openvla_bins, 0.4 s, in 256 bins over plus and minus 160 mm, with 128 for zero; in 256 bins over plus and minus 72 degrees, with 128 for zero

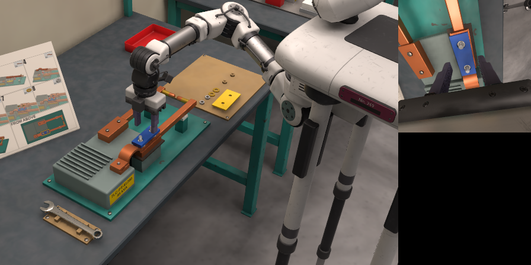R -158 -22 1651, -5 78 63, 84 37 -39, 50. Base. Camera 2044, 5 -77 -63

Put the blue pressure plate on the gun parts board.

127 137 135 128 128 128 115 128 128 128
